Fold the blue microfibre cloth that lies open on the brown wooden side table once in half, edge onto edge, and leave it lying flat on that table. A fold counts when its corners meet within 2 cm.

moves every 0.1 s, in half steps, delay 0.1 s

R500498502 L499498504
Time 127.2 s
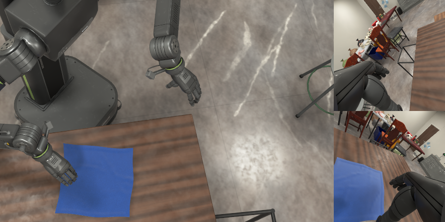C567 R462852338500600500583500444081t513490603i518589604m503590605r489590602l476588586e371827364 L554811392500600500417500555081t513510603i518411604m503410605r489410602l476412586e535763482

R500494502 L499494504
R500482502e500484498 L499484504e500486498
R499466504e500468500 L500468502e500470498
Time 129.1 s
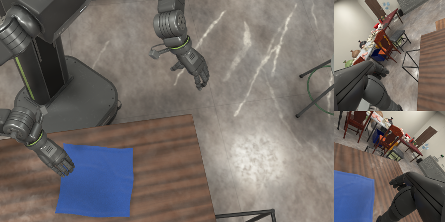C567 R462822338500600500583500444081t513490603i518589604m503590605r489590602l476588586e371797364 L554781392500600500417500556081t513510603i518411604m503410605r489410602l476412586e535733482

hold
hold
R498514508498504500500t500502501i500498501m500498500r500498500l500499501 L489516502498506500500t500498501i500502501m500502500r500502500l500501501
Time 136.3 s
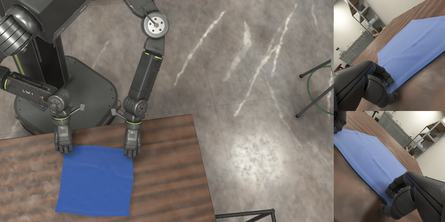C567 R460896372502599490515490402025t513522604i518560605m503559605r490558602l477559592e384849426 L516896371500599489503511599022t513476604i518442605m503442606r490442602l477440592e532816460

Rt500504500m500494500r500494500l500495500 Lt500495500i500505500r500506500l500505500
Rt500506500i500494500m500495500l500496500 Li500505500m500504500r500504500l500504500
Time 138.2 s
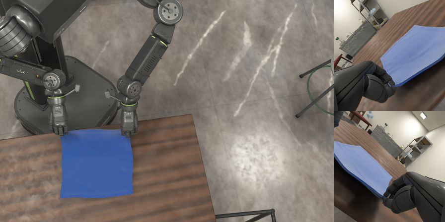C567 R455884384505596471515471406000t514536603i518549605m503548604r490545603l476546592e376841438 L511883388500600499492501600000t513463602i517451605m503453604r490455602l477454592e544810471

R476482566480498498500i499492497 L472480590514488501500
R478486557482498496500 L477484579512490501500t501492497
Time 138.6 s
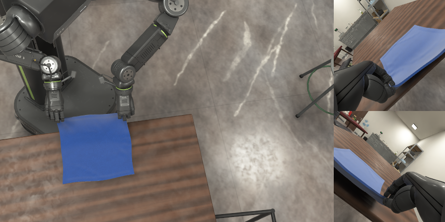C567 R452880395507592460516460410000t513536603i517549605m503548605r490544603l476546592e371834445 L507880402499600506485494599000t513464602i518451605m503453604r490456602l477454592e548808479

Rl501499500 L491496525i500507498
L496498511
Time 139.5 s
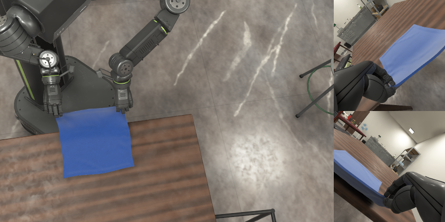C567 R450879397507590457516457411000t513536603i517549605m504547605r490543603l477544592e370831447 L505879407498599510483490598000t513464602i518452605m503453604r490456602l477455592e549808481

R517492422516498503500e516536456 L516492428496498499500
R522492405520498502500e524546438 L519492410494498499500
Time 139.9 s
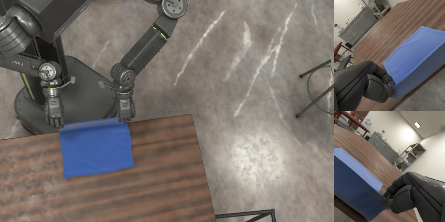C567 R453878385506594466517466408000t513536603i517549605m504547605r490543603l477544592e372837441 L508878395498600508482491598000t513464602i518452605m503453604r490457602l477455592e547807474

R527502385523498505500e556558430 L525506391492498498500
R527508385523498505500e561554427 L525512391492498498500i499507497
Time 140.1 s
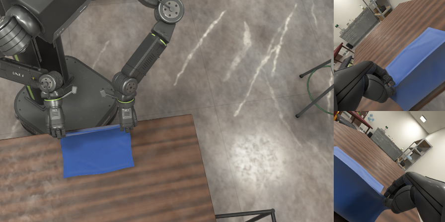C567 R455879375505596473518473406000t513536603i517549605m504547605r490543603l477544592e375841434 L510878386498600507481493598000t513464602i518452605m503453604r490457602l477455592e544807469

R526516387525498505500e570552431 L525518393492498498500e438526436
R525528391526498503500e569544427 L522530396491498496500e426548443
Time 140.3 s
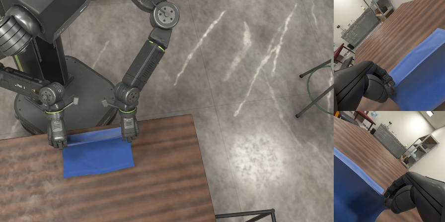C567 R458880366503598480519479404000t514536603i517549605m504547605r490543603l477544592e380846428 L513879377498600506481494598000t513464602i518452605m503453604r490457602l477455592e540807463

R524540399524498503500e562534421 L521542404e413564449
R520548416522498503500 L519552422493498496500e407568456
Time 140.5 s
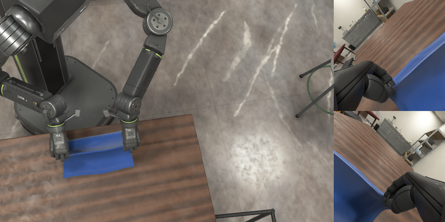C567 R460883357502599487520487403000t514536603i517549605m504547605r490543603l477544592e386850422 L514882368499600504480496598000t513463602i518451605m503453604r490457602l477455592e534810458

R514554434518498504500 L515558442492498498500e410556460
R509550457514500503500 L509556465
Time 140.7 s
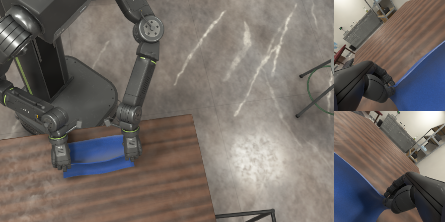C567 R461887350501600494521494402000t513535603i517548605m504547605r490543603l477544592e390852416 L516886361499600502480497598000t513463602i518451605m503453604r490457602l477455592e527815454

R505542477510500502500 L504546482
R502526492 L501530494
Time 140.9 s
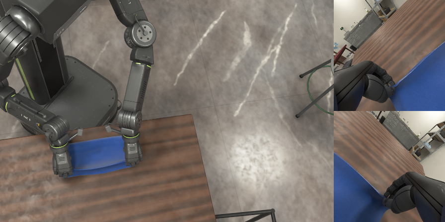C567 R462891347500600498521498402000t513535603i517548605m504547605r490543603l477544592e392853412 L517891358499600501480499598000t513463602i518451605m503453604r490457602l477455592e520819451

hold
hold
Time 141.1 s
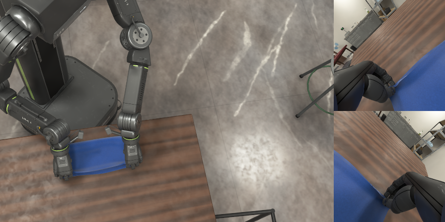C567 R462894346500600500521500402000t513535603i517548605m504547605r490543603l477544592e393853410 L517893358499600500479499598000t513463602i518451605m503453604r490457602l477455592e517820450

R500500502
L500498502
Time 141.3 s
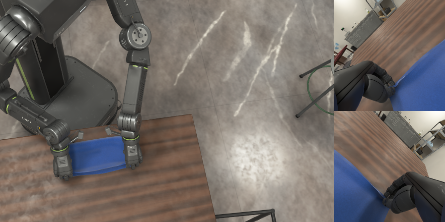C567 R462894346500600500521500402000t513535603i517548605m504547605r490543603l477544592e393853410 L517894357500600500479500598000t513463602i518451605m503453604r490457602l477455592e516821450

hold
Re488492479
Re469478444
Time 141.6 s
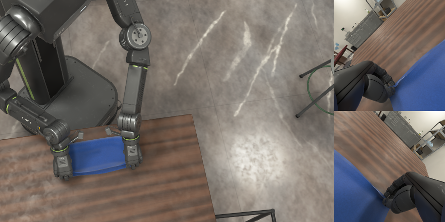C567 R462894346500600499521499402000t513535603i517548605m504547605r490543603l477544592e393853410 L517894357500600500479500598000t513463602i518451605m503453604r490457602l477455592e516821449

R500498502e455460413
Re451446393
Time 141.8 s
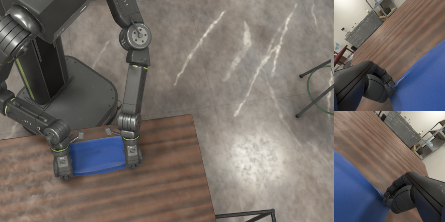C567 R463894346500600499521499402000t513535603i517548605m504547605r490543603l477544592e392852408 L517894357500600500479500598000t513463602i518451605m503453604r490457602l477455592e516821449

Re459436387
Re469430385
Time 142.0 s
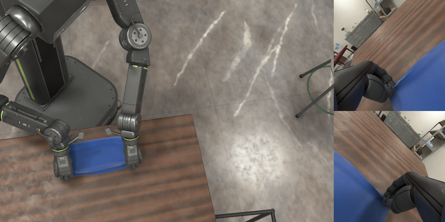C567 R463894346500600499521499402000t513535603i517548605m504547605r490543603l477544592e388848400 L517894357500600500479500598000t513463602i518451605m503453604r490457602l477455592e516821449

R500498502e479428387
Rt500508497i500494498m500499499r500502500l499502500e489438408 Lt501494498i499505498m501501499r500498500l499498500
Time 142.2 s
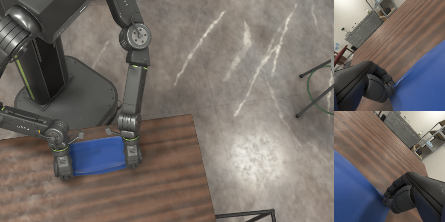C567 R463894346500600499521499402000t513535603i517548605m504547605r490543603l477544592e384843390 L517894357500600500479500598000t513463602i518451605m503453604r490457602l477455592e516821449

Rt500497500i500502500m500506500r500507500l499506500 L500498502t501505501i500498500m500494501r500493500l500494500
R498498502t499485502i500511501m500513501r500517500l499515500 Lt500516502i500489501m500487501r500483500l499486500
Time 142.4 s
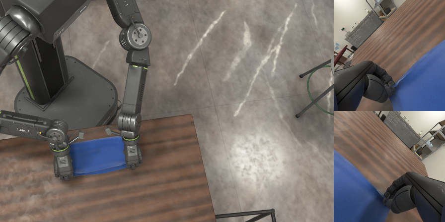C567 R463894346500600499521499402001t513535603i517549605m504548605r490545602l477546592e383836380 L517894357500600500479500598000t513464602i517451605m503452605r490455602l477453592e516821450

Rt499481502i500514501m500513501r500514500l500515500 Lt500520502i500487500m500487500r500485500l500483500
Rt499483501m500511500 Lt500517501i500488500m500489500r500491500l500489500
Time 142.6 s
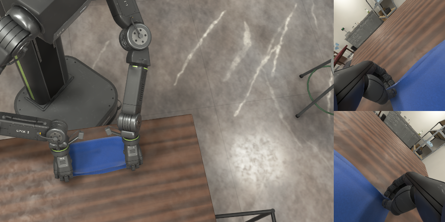C567 R462894346500600499521499402013t513529604i517554605m504555605r489553603l476554592e383835379 L517894357500600500479500598013t513472604i518446605m503445605r490447602l476446592e516821449

Rt500491500r500507500l501508500 Li500494500r500493500l501492499
Lt500503500
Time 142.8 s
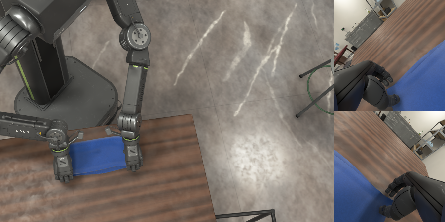C567 R462894346500600499521499402031t512518605i517562606m504561605r490559603l476561592e383835379 L517894357500600500479500598031t513482604i518438605m503439605r490441602l476439592e516821449

hold
Ll500499500
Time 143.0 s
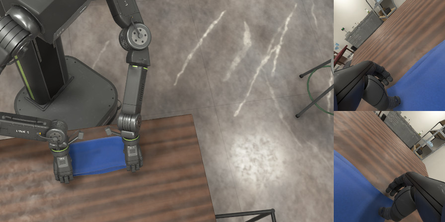C567 R462894346500600499521499402034t513516604i517563606m504563605r489562603l477564592e383835379 L517894357500600500479500598034t513484604i518437605m503437605r489438602l477436591e516821449

hold
R500496502 L500496502
R500496500
R500494500 L500494500
R500494500 L500494500
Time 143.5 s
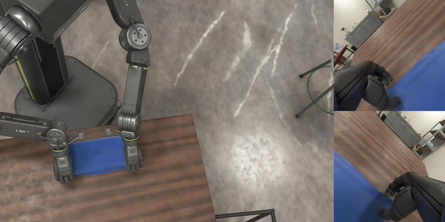C567 R462894346500600499521499402035t513516604i517563606m504563605r489563603l477565592e383835379 L517894357500600500479500598034t513484604i518437605m503437605r489437602l477435592e516821449

R500492500 L500492500
R500492500 L500492502
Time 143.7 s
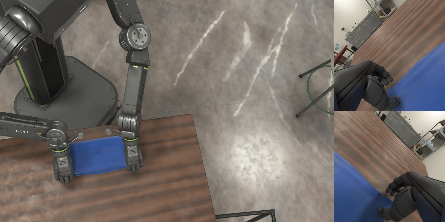C567 R462893345500600499521499402035t513516604i517563606m504563605r489563603l477565592e383835379 L517893357500600500479500598034t513484604i518437605m503437605r489437602l477435592e516820449

R500484500 L500482502
R500470502 L499468504
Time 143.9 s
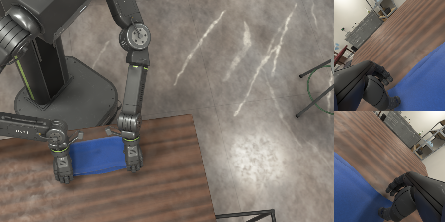C567 R462893345500600499521500402035t513516604i517563606m504563605r489563603l477565592e383835378 L517893357500600500479500598034t513484604i518437605m503437605r489437602l477435592e516820449

R497448505 L503446507
R494424511e487438446 L503426513
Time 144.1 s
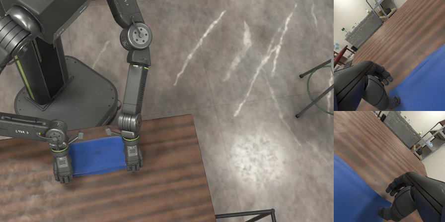C567 R462891345500600499521499402035t513516604i517563606m504563605r489563603l477565592e383834378 L517891357500600500479500598034t513484604i518437605m503437605r489437602l477435592e517820449

R490404516500498498500e498360383 L508406522
R480394526e513296352 L511394533
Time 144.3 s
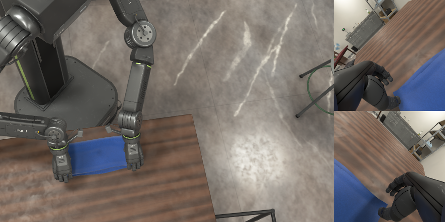C567 R462886345500600499521499402035t513516604i517563606m504563605r489563603l477565592e382831376 L517886357500600500479500598034t513484604i518437605m503437605r489437602l477435592e521817451

R467396530502500502500e524280368 L514394542
R461412528e522316415 L516410542
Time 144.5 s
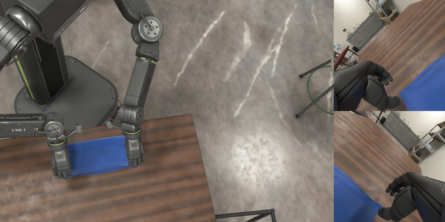C567 R462878347502600499522498403035t513516604i517563606m504563605r489563603l477565592e382817364 L518878359500600500479500598034t513484604i518437605m503437605r489437602l477435592e527814454

R464434525 L512434537
R474460517 L507460526
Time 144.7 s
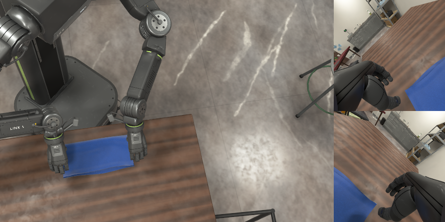C567 R459870350501600499522499403035t513516604i517563606m504563605r489563603l477565592e384800355 L519870362500600499479501598034t513484604i518437605m503437605r489437602l477435592e533810457

hold
hold
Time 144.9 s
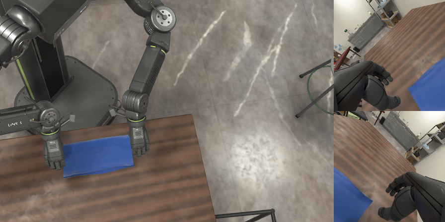C567 R457866351500600499521499402035t513516604i517563606m504563605r489563603l477565592e385793353 L520865365500600499479501598034t513484604i518437605m503437605r489437602l477435592e536808459

L500498502500500500500
hold
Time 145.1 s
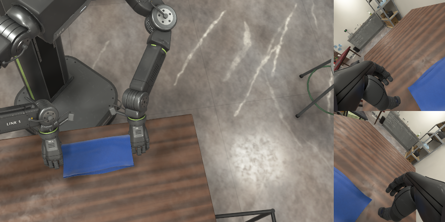C567 R456865351500600500521500402035t513516604i517563606m504563605r489563603l477565592e385791353 L520865365500600500479500598034t513484604i518437605m503437605r489437602l477435592e537808460

hold
hold
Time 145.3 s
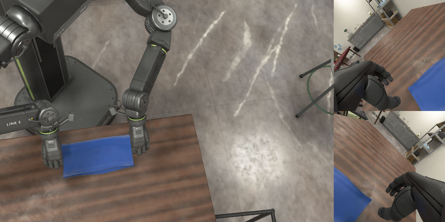C567 R456865351500600500521500402035t513516604i517563606m504563605r489563603l477565592e385791353 L520865365500600500479500598034t513484604i518437605m503437605r489437602l477435592e537808460

hold
hold
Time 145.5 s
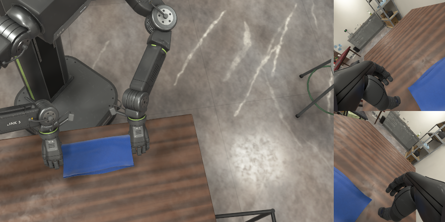C567 R456865351500600500521500402035t513516604i517563606m504563605r489563603l477565592e385791353 L520865365500600500479500598034t513484604i518437605m503437605r489437602l477435592e537808460

hold
hold
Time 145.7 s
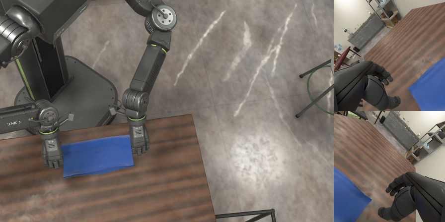C567 R456865351500600500521500402035t513516604i517563606m504563605r489563603l477565592e385791353 L520865365500600500479500598034t513484604i518437605m503437605r489437602l477435592e537808460

hold
hold
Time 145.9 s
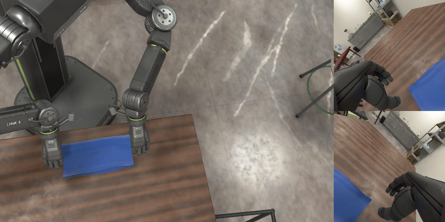C567 R456865351500600500521500402035t513516604i517563606m504563605r489563603l477565592e385791353 L520865365500600500479500598034t513484604i518437605m503437605r489437602l477435592e537808460

done
